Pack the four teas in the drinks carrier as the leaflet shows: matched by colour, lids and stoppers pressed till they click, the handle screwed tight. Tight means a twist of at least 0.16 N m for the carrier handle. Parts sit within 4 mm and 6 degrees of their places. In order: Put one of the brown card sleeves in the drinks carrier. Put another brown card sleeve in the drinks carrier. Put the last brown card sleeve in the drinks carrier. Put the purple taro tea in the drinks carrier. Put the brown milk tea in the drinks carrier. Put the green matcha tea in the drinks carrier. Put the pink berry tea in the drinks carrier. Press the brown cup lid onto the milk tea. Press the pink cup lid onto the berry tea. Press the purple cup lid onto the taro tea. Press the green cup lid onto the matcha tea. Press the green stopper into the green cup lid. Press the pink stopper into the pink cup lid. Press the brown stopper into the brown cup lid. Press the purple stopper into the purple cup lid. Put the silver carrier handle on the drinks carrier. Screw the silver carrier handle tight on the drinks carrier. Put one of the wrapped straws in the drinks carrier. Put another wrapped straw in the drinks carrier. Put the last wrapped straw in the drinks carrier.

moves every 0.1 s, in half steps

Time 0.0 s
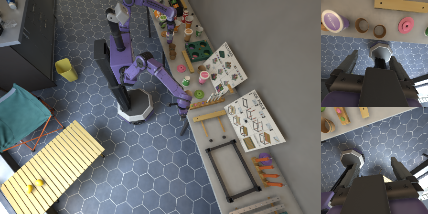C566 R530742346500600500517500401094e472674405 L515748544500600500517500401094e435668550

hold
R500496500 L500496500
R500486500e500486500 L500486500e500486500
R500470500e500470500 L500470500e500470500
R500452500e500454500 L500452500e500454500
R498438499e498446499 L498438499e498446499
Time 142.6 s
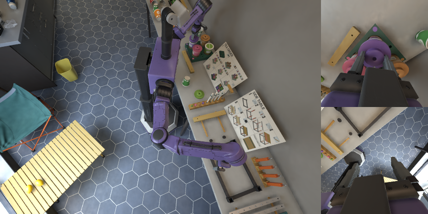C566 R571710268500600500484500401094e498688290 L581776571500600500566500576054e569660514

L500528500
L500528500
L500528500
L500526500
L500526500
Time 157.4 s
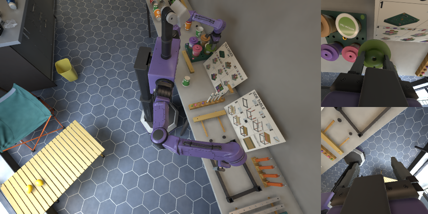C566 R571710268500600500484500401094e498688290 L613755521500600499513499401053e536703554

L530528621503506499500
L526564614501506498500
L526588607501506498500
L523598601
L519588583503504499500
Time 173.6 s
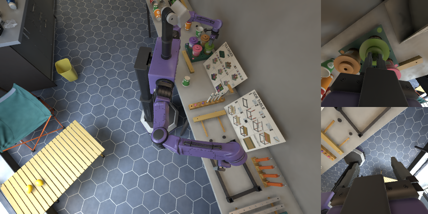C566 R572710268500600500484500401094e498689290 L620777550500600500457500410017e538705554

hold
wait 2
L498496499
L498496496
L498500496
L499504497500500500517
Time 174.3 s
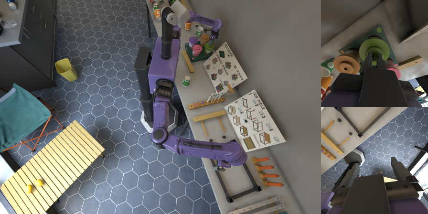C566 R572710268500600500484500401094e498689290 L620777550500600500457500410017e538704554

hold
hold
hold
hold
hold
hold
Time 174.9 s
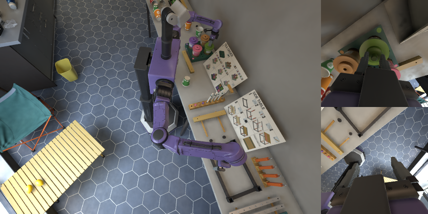C566 R571710268500600500484500401094e498689290 L620778550500600500457500410034e538704553

hold
L498480499
L499460495
L494444478
L489446452
L481466417
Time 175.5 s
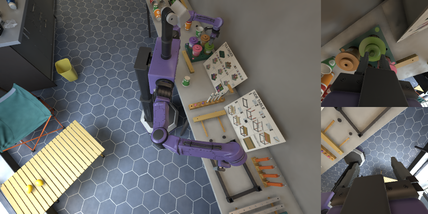C566 R571710268500600500484500401094e498689290 L619771547500600500457500410034e536704554

L474490388
L471508370
L467520361
L466526355
L464528355
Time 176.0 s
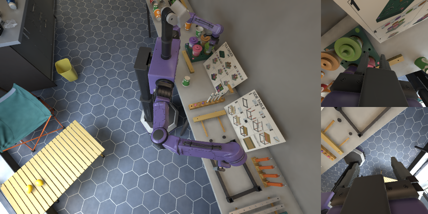C566 R571710268500600500484500401094e498689290 L614771523500600501457501410034e537704554

L462528354
L462528354
Re500498500 L461528355e561500478
L461528355e571502469
L459528354e578506462
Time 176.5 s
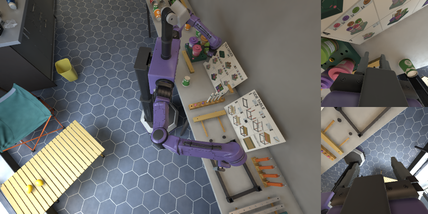C566 R571710268500600500484500401094e498688290 L607777494500600501457501410034e547703550

L459528354
L458528356
L458526356
L457526355e598506422
Re500502500 L457526355e598512411
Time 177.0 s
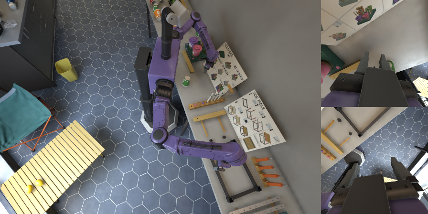C566 R571710268500600500484500401094e498688290 L599782466500600501457500410034e566704539

L456528357e594516397
L456526357e589514385
L456528357e581516380
L456528357e571520373
L456526357e561520362
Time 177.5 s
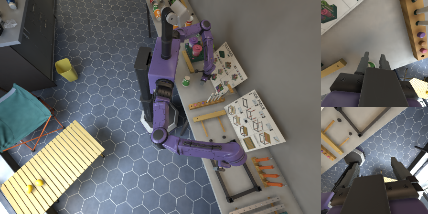C566 R571710268500600500484500401094e498689290 L591787440500600501457500410034e583707517

L456526357e549526360
L454526356e537524355
L453526357e524528354
L452526359e512528359
L455524366e500530364
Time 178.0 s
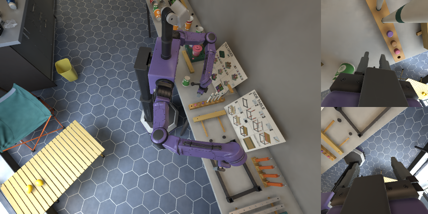C566 R571710268500600500484500401094e498689290 L581793409500600501457501410034e591712488

L462522386e492526385
L470518411e489520411
L482512443e491512444
Le494508474
hold
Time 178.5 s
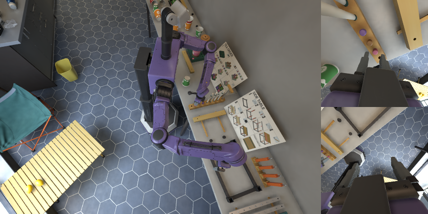C566 R571710268500600500484500401094e498688290 L575797392500600501457500410034e589715471

L501500498
hold
hold
L500510500
L500522500
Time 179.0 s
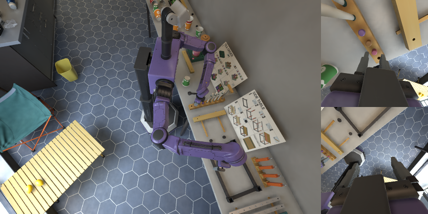C566 R571710268500600500484500401094e498689290 L575797392500600500457500410034e589716471

L502532501
L502538501
L502538501
L500534500e494524499
L497524501
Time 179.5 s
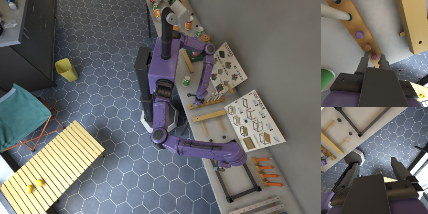C566 R571710268500600500484500401094e498688290 L575804392500600500457500410034e588719470

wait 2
L500502500500500500475
hold
L500500500
hold
L499498502
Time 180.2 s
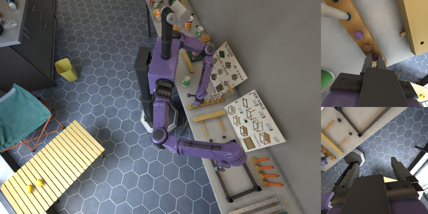C566 R571710268500600500484500401094e498688290 L575805392500600500457500410017e588721470

L499486502
L500472500
L500450500
L500436500e509464508
L500436500e508466509
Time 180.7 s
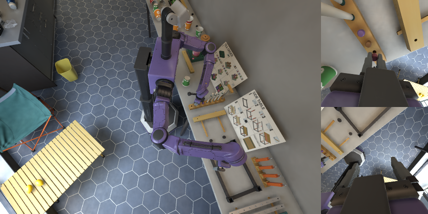C566 R571710268500600500484500401094e498688290 L575798392500600500457500410017e589717471

L502446501e506472506
L502464501
hold
hold
hold
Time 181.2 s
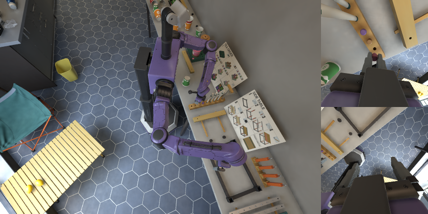C566 R571710268500600500484500401094e498689290 L575792392500600500457500410017e590713471

hold
L509496517
L518494536
L534488568e508488569
L547484594e507484596
L554480614e501484618
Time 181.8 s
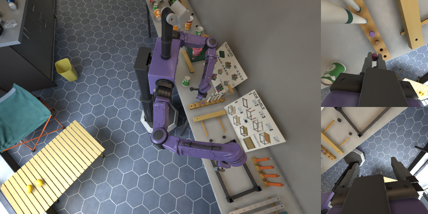C566 R571710268500600500484500401094e498689290 L580790401500600500457500410017e591711481

L557478625e492482629
L556478631e482480635
L552478634e472478632
L547478635e462480630
L544476636e451482629
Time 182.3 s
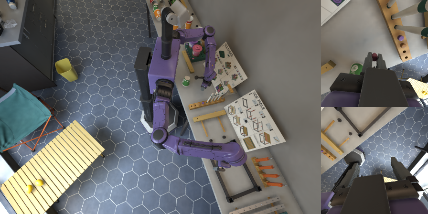C566 R571710268500600500484500401094e498689290 L590786426500600499457499410017e588707507

L540476639e440482627
L535476640e430486621
L529476642e421486616
L525476641e411488610
L519476643e403490604
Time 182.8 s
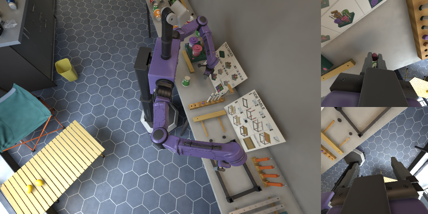C566 R571710268500600500484500401094e498689290 L597781453500600499457499410017e574704531

L515476642e395496594
L509476644
L504476645
L499476645
L495478645
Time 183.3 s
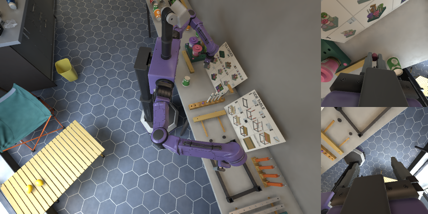C566 R571710268500600500484500401094e498689290 L600776481500600499457499410017e552704548

L491478645
L486478644
L479478645
L474478645
L471478643e390506511
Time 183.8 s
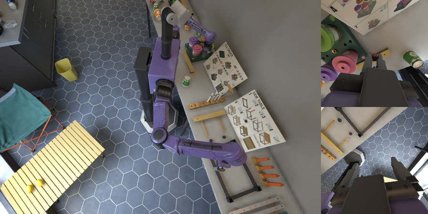C566 R571710268500600500484500401094e498689290 L597772509500600499457499410017e527706556

L467478641e397504503
L464484639e407504497
L463492633e416508493
L466502612e433512492
L472510585
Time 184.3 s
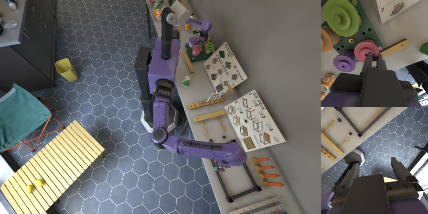C566 R571710268500600500484500401094e498689290 L590769535500600499457499410017e509707555

L482510552
hold
hold
hold
L499500502
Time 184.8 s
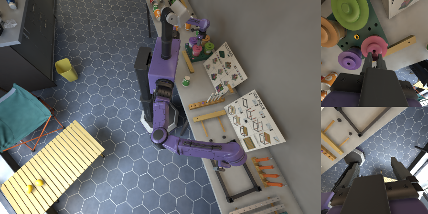C566 R571710268500600500484500401094e498689290 L588770542500600500457500410017e505708555

hold
L499502502
L502512501
L503522502
L502528501
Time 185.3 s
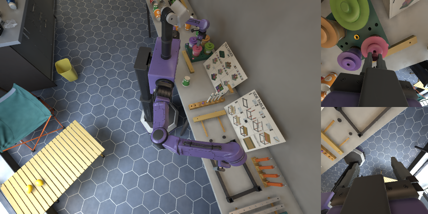C566 R571710268500600500484500401094e498689290 L588772542500600500457500410017e506708555

L502528501
L500528500
L500528500
L500526500
L500524500
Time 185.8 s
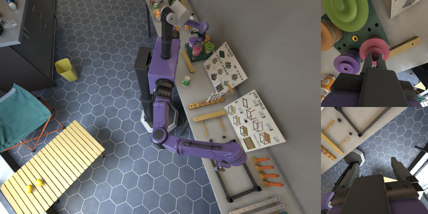C566 R571710268500600500484500401094e498688290 L588778542500600500457500410017e507709555

L500518500
L499514502
L499510502
L501504503
L501498503
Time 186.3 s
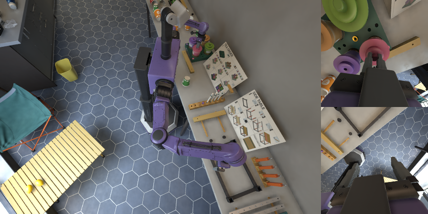C566 R571710268500600500484500401094e498689290 L588778542500600500457500410016e507709555

L499492502
L499490502
hold
hold
hold
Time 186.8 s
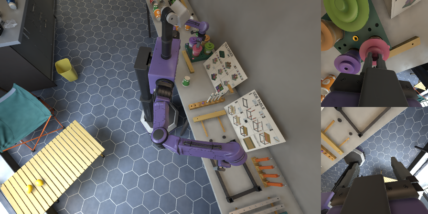C566 R571710268500600500484500401094e498688290 L588777542500600500457500410016e506709555

hold
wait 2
L499498497
L499498495
L499500495
L500504496500500500518
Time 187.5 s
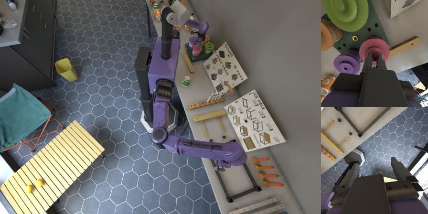C566 R571710268500600500484500401094e498688290 L588777542500600500457500410016e506708555

hold
hold
hold
hold
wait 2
L500480500
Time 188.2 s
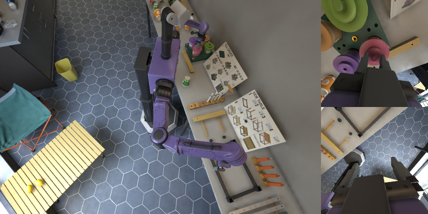C566 R571710268500600500484500401094e498689290 L588778542500600500457500410034e507708555

L500460496
L508444479
L514444455
L525462420
L534486393
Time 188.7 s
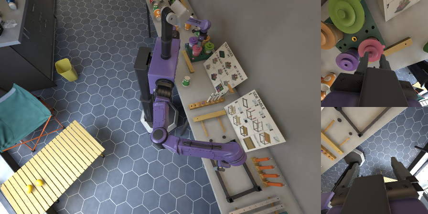C566 R571710268500600500484500401094e498688290 L590769536500600500457500410034e509707555

L539504372
L539512361
L535514356
L529516353
L525516353
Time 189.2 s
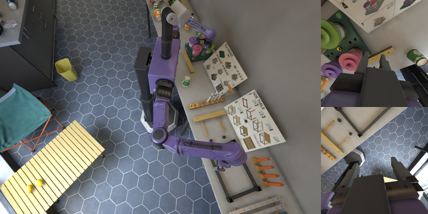C566 R571710268500600500484500401094e498689290 L598770509500600500457500410034e528705555

L521516351
L517516350
L512516350
L506518349
L502518349e623496428
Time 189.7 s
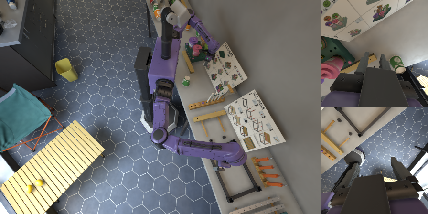C566 R571710268500600500484500401094e498689290 L601774480499600501457500410034e554703547

L497516348e617500417
L492516350e610504409
L487516350e603504398
L483518349e597504387
L477516351e587502381
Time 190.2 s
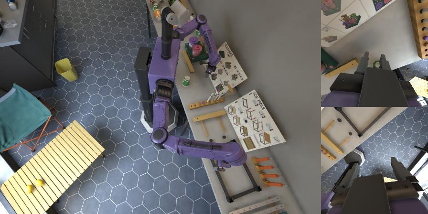C566 R571710268500600500484500401094e498689290 L599777451499600501457500410034e576703528

L475516352e575506375
L469516353e564506369
L465516353e553514369
L461516355e542510363
L456516357e531514363
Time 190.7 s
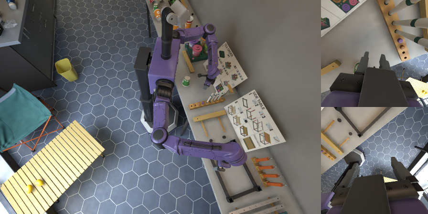C566 R571710268500600500484500401094e498688290 L594781422500600501457501410034e589704502

L452518359e520516366
L451522365e509520369
L459542391e499532389
L470562420e493542415
L482574455e492546447
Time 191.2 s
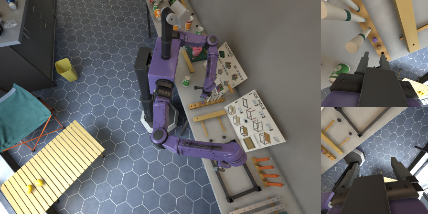C566 R571710268500600500484500401094e498688290 L585787398499600501457501410034e591709478

L492570477e492542470
L498550492e494532490
hold
hold
hold
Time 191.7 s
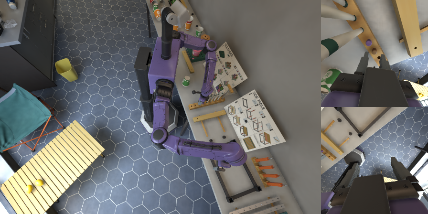C566 R571710268500600500484500401094e498689290 L584796395500600500457500410034e590715474

hold
hold
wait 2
L502516501
L500532500
L499546502
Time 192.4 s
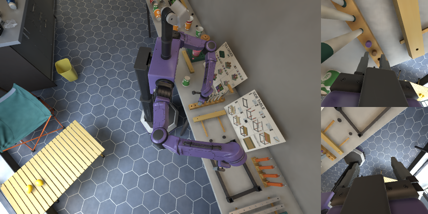C566 R571710268500600500484500401094e498689290 L584799395500600500457500410034e590716474

L499550502e493530496
L499536502e494526499
L500520500
L500508500
L500502500500500500475
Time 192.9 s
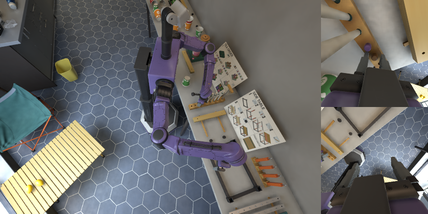C566 R571710268500600500484500401094e498688290 L584805395500600500457500410034e589720473

hold
hold
hold
L500496500
L500480500
L500456500
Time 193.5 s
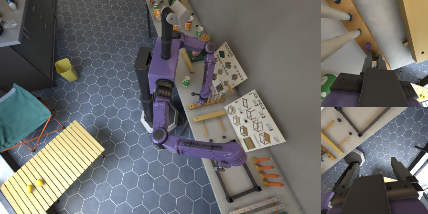C566 R571710268500600500484500401094e498689290 L584804395500600500457500410017e589719473

L500422500e510454510
L499398502e512442516
L499396502e510440515
L499410502e507448508
L500442500
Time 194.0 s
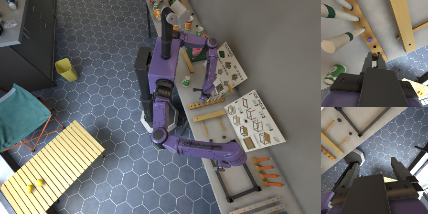C566 R571710268500600500484500401094e498688290 L584786395500600500457500410017e591709475

L500468500
hold
hold
hold
hold
L504498521
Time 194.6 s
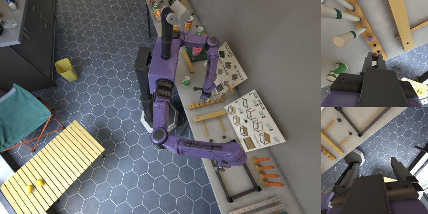C566 R571710268500600500484500401094e498688290 L584783395500600500457500410017e591707476

L510496543
L517492579e503492583
L522490610e498492607
L526488631e490490630
L527486642e479484640
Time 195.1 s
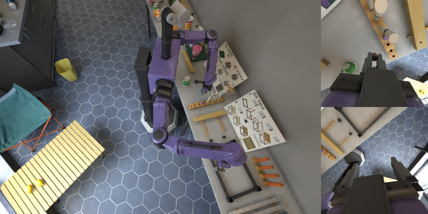C566 R571710268500600500484500401094e498688290 L588782413500600499457500410017e591705491

L527486645e466486642
L526484647e454488644
L526484647e442490640
L527484649e429494635
L526486651
